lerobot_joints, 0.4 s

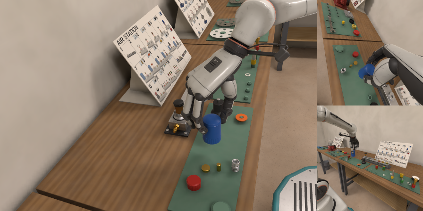R joints -21 -7 106 3 55 -45, 528 250 120, 0 0 -100, 74 68 0, 42, tips 21 35 176, 33 98 178, 9 99 177, -14 61 79, -31 60 72. Torso joints 249. Base. Camera 396 801 598, 38 -72 -58, -92 -37 -13
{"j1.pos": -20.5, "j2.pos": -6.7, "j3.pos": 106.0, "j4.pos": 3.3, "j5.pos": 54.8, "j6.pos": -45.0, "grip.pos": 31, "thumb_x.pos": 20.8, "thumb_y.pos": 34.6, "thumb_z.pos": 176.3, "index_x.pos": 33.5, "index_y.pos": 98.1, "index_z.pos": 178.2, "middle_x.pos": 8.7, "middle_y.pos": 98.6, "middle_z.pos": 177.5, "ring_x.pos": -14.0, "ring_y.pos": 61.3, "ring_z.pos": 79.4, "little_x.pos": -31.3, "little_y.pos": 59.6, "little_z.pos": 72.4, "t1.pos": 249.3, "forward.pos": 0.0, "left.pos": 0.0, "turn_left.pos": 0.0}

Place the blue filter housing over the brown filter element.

{"j1.pos": -12.4, "j2.pos": 1.2, "j3.pos": 93.5, "j4.pos": 9.1, "j5.pos": 70.6, "j6.pos": -72.0, "grip.pos": 20, "thumb_x.pos": 23.1, "thumb_y.pos": 61.6, "thumb_z.pos": 169.3, "index_x.pos": 31.7, "index_y.pos": 83.9, "index_z.pos": 175.0, "middle_x.pos": 8.2, "middle_y.pos": 86.2, "middle_z.pos": 173.5, "ring_x.pos": -14.1, "ring_y.pos": 61.6, "ring_z.pos": 79.0, "little_x.pos": -30.8, "little_y.pos": 59.6, "little_z.pos": 72.4, "t1.pos": 249.3, "forward.pos": -0.2, "left.pos": -0.2, "turn_left.pos": 0.0}
